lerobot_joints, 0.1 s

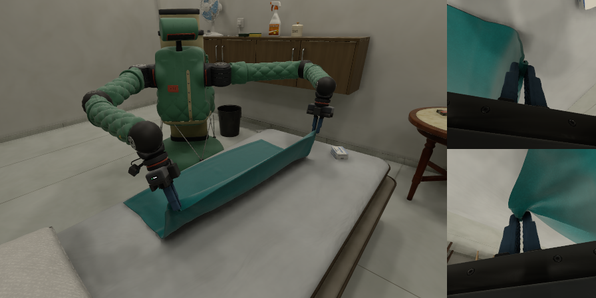R joints 88 8 -84 49 90 -69 -47, 1072 81 166, 25 33 -91, -97 9 -23, 6. L joints 84 100 -83 112 96 -80 -31, 543 687 160, 14 -13 -98, 68 73 0, 10. Torso joints 174. Camera 1639 200 614, -90 3 -44, 4 100 -2
{"right_j1.pos": 87.9, "right_j2.pos": 8.5, "right_j3.pos": -84.1, "right_j4.pos": 49.1, "right_j5.pos": 90.0, "right_j6.pos": -68.7, "right_j7.pos": -47.3, "right_grip.pos": 5, "left_j1.pos": 83.6, "left_j2.pos": 100.0, "left_j3.pos": -83.1, "left_j4.pos": 112.4, "left_j5.pos": 96.4, "left_j6.pos": -80.5, "left_j7.pos": -31.2, "left_grip.pos": 9, "t1.pos": 174.0}

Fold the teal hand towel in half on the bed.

{"right_j1.pos": 87.9, "right_j2.pos": 9.8, "right_j3.pos": -82.6, "right_j4.pos": 50.2, "right_j5.pos": 92.5, "right_j6.pos": -72.9, "right_j7.pos": -55.6, "right_grip.pos": 0, "left_j1.pos": 83.7, "left_j2.pos": 101.6, "left_j3.pos": -82.3, "left_j4.pos": 115.1, "left_j5.pos": 96.5, "left_j6.pos": -80.9, "left_j7.pos": -30.0, "left_grip.pos": 5, "t1.pos": 174.0}
